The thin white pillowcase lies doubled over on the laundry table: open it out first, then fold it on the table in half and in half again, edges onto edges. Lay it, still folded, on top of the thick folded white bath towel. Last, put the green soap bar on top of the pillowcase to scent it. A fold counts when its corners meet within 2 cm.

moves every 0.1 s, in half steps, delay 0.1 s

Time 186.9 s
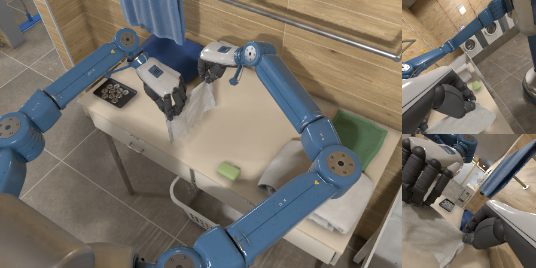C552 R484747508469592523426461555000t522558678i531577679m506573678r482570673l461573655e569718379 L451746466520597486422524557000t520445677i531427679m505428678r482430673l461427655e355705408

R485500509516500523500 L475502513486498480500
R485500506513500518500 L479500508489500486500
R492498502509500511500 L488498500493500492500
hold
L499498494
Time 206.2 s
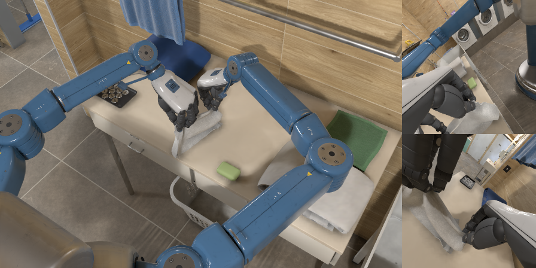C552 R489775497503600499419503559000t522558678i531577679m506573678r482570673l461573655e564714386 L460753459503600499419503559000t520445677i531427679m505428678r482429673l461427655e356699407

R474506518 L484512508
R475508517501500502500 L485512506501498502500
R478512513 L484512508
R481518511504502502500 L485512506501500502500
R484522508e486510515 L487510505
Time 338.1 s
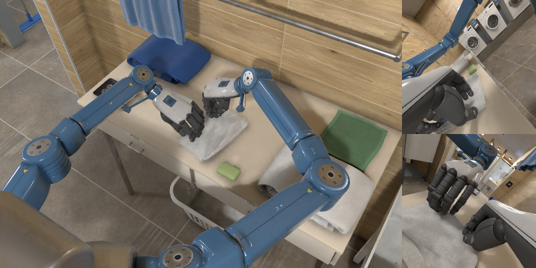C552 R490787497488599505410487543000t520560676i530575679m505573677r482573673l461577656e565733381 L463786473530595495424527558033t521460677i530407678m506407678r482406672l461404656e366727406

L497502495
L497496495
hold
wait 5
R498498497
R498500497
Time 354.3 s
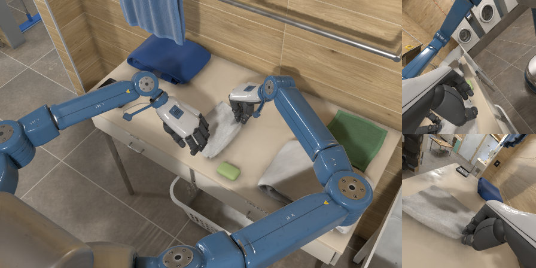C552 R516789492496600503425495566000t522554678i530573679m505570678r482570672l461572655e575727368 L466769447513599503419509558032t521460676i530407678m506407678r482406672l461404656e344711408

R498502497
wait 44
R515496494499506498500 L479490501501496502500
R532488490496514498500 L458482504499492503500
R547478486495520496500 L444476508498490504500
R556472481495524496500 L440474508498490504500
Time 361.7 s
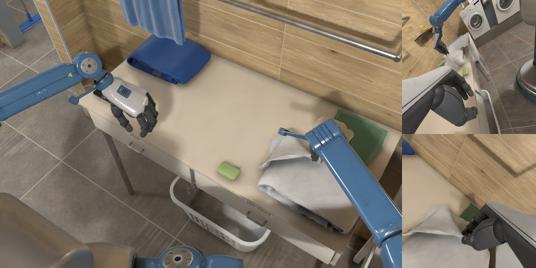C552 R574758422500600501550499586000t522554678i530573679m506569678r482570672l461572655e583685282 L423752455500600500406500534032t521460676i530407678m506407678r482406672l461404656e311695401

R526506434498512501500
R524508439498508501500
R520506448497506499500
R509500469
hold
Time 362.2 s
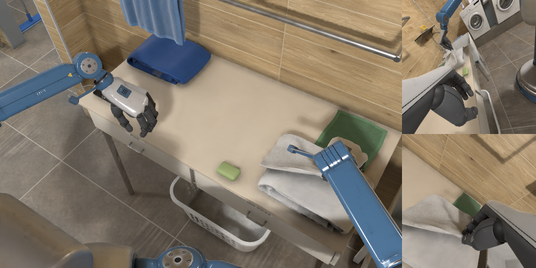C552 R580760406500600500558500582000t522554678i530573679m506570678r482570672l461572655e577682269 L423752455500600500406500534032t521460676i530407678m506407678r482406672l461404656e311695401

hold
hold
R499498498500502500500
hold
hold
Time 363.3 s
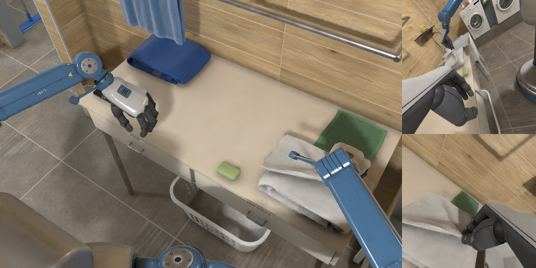C552 R581762402503600503559496581000t522554678i530573679m506570678r482570672l461572655e574682263 L423752455500600500406500534032t521460676i530407678m506407678r482406672l461404656e311695401

R508514463510502494500e483516456
R509516464510502494500e484520461
R511516463508504493500e485520463
R511516463508504493500e484520461
R507516465508502493500
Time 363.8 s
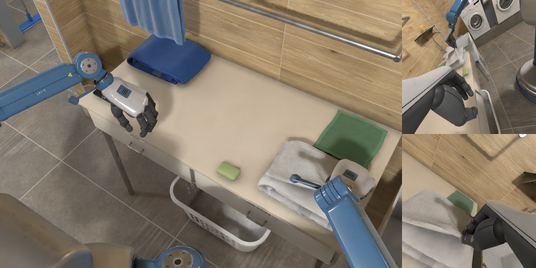C552 R585767393509599512561485578000t522554678i530573679m506570678r482570672l461572655e568686250 L423752455500600500406500534032t521460676i530407678m506407678r482406672l461404656e311696401

R506514471509502495500
R503506482505502497500
hold
hold
hold
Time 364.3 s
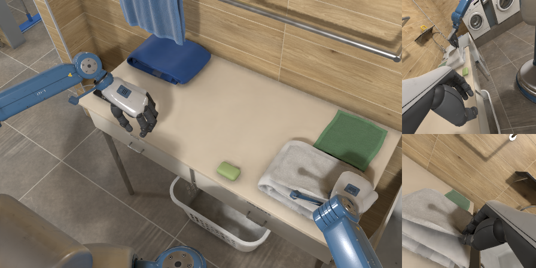C552 R586769389513598516561479577000t522554678i530573679m506570678r482570672l461572655e566689245 L423752455500600500406500534032t521460676i530407678m506407678r482406672l461404656e311695401

hold
hold
R500498496
hold
R501498497
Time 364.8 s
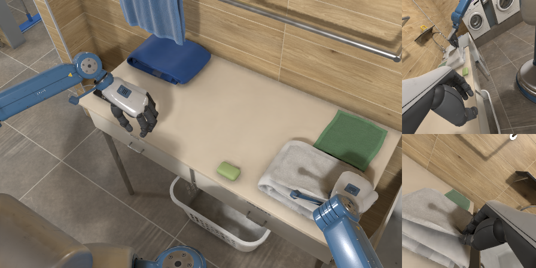C552 R586770389512598516561480577000t522554678i530573679m506570678r482570672l461572655e566689245 L423752455500600500406500534032t521460676i530407678m506407678r482406672l461404656e311695401

hold
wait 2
R498500497t503532488i499488495m501495497r500503501l500503501
R498502497t501511494i500502498m500509499r500511501l498511501
Rt500488498i500518501m500527503r499528502l499521501
R499500498t500481499i499522500m500521500r501523501l500521500
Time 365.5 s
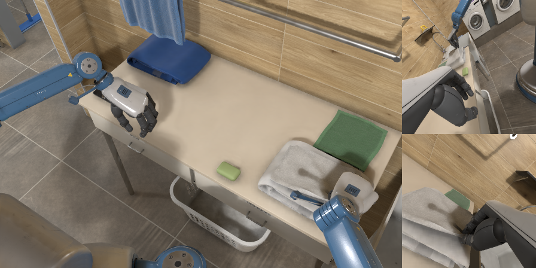C552 R586770389512598516561480577002t522556676i530578679m506580678r482582674l459584656e566690245 L423752455500600500406500534032t521460676i530407678m506407678r482406672l461404656e311695401

Rt499473501i499520500m500514499r501512499
R499498498t499486500i500513498m500509498r501507498l502510499
R500496500t499493500i500505499m500507500r500505499l501507499
R500494500t500497500
R498480501498500501500t500499500
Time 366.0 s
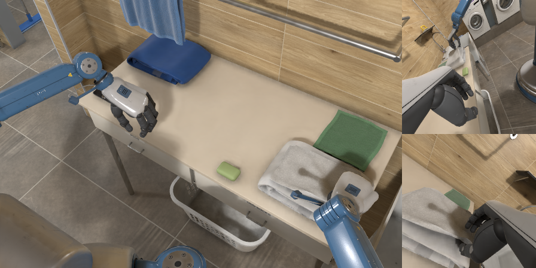C552 R587770389512598516561480577046t521532676i530600678m506599678r483600673l461602655e566689246 L423752455500600500406500534032t521460676i530407678m506407678r482406672l461404656e311695401

R497462502497500502500t500501500
R493444511493498504500
R487438522490498506500
R475456543490498506500e531472560
R462478562492496507500
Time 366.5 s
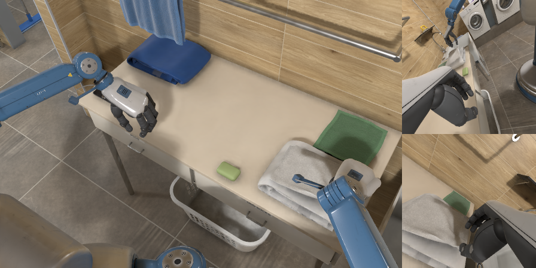C552 R583758394508599509561488578045t521533676i530600678m506600678r483600673l461603655e568679253 L422752455500600501406500534032t521460676i530407678m506407678r482406672l461404656e311695401

R457492572492496507500
R457496572491496505500
R457496568493496504500
R458494562496496505500
R464494552496496505500e531524575
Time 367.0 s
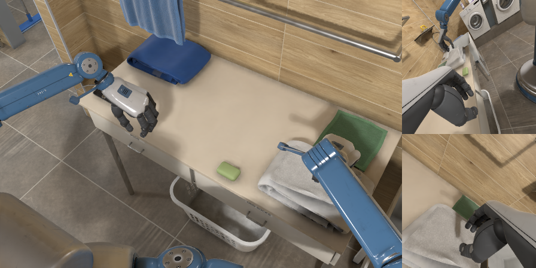C552 R572757414502600502559497581045t521533676i530600678m506600678r483600673l461603655e580680277 L423752455500600500406500534032t521460676i530407678m506407678r482406672l461404656e311695401

R474496539
R486498520498498501500
hold
R498496497
hold
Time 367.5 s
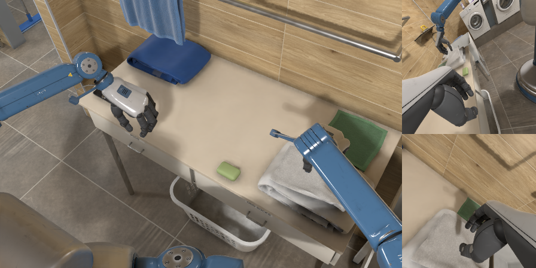C552 R569757419500600500558500582045t521533676i530600678m506600678r483600673l461603655e583683285 L423752455500600500406500534032t521460676i530407678m506407678r482406672l461404656e311695401

hold
hold
R499498498
R499498498
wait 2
R507498491t500497500i500504500m500504500r500504500l500504500
R518500483500502500500t500493500i500507500m500507500r500507500l500507500
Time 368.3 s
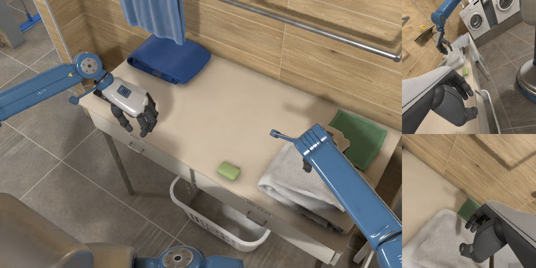C552 R569758419500600500557500582045t521533676i530600678m506600678r483600673l461603655e582683284 L423752455500600500406500534032t521460676i530407678m506407678r482406672l461404656e311695401

R525500476500504500500t500490500i500510500m500510500r500510500l500510500
R530500473502504499500t500489500i500511500m500511500r500511500l500511500
R532500472503504501500t500489500i500511500m500511500r500511500l500510500
R532502472501504502500t500489500i500511500m500511500r500511500l500511500
R532502472500504500500t500489500i500510500m500510500r500510500l501506501
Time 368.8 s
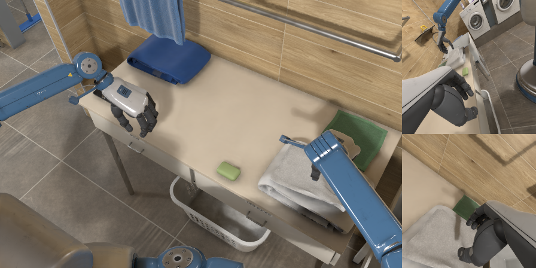C552 R577759413500600501560500580076t521518677i530615678m506616678r482616673l461619655e579680276 L423752455500600500406500534032t521460676i530407678m506407678r482406672l461404656e311695401

R534502471499504498500i500507500
R534500471500504500500l501500500
R533502469500504500500l499503499
R533502469500504500500l499504499
R531502470502504499500l500502500
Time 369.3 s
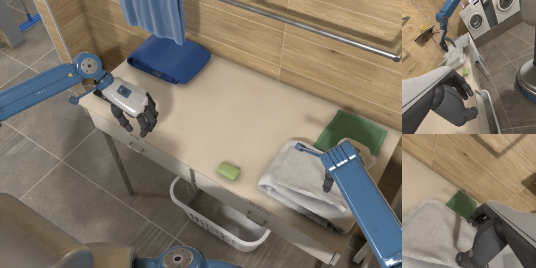C552 R586760405500600500563500578093t521509676i530624678m506624678r482624673l461626655e576678269 L423752455500600500406500534032t521460676i530407678m506407678r482406672l461404656e311695401

R532502472502504499500l500501500e493504481
R529500474500504500500e496506486
R523500477500504500500
R519498482499504498500
R510498489
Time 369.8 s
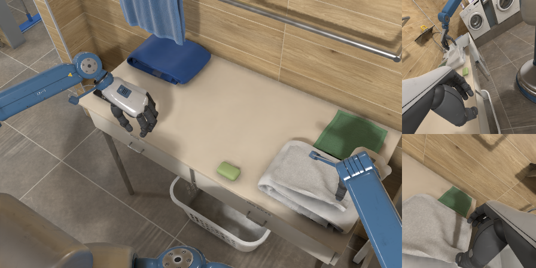C552 R594761399499600501566500576093t521509676i530624678m506624678r482624673l461628655e573678263 L423752455500600500406500534032t521460676i530407678m506407678r482406672l461404656e311695401

hold
hold
hold
hold
R497516499
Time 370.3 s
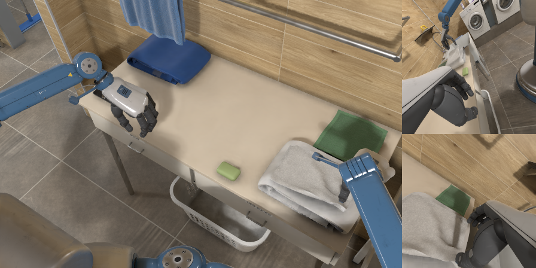C552 R595761398500600500566500575093t521509676i530624678m506624678r482624673l461628655e573678263 L423752455500600500406500534032t521460676i530407678m506407678r482406672l461404656e311695401

R498534501
R498538501
R498528501
R497512499
hold
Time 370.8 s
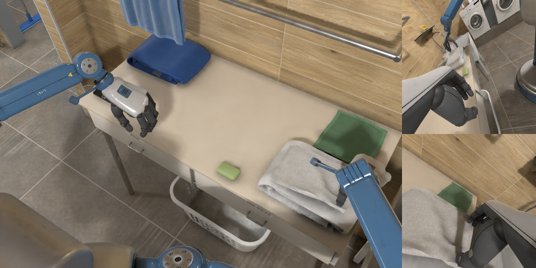C552 R595770399500600500566500575094t521509676i530624678m506624678r482624673l461628655e575680266 L423752455500600500406500534032t521460676i530407678m506407678r482406672l461404656e311695401

R498496497
hold
hold
R499498498
R499500498
hold
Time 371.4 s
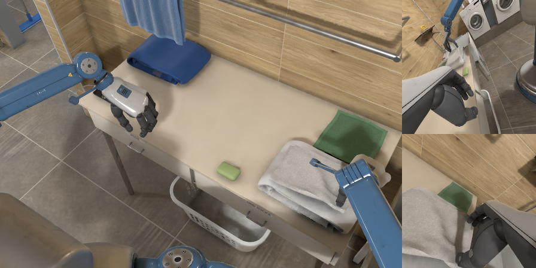C552 R595770399500600500566500575094t521509676i530624678m506624678r482624673l461628655e575680266 L423752455500600500406500534032t521460676i530407678m506407678r482406672l461404656e311695401

R496500498
R496500498
R499500498
R499500498
R498500497
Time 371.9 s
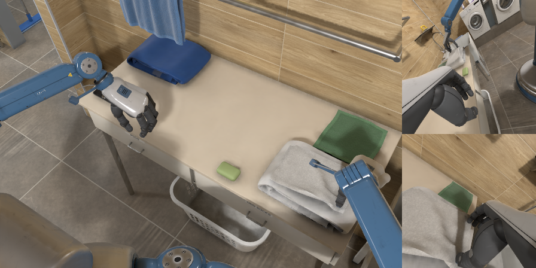C552 R595770399500600500566500575093t521509676i530624678m506624678r482624673l461628655e575680266 L423752455500600500406500534032t521460676i530407678m506407678r482406672l461404656e311695401

R498500497
R499500498
R499500498
hold
hold
hold
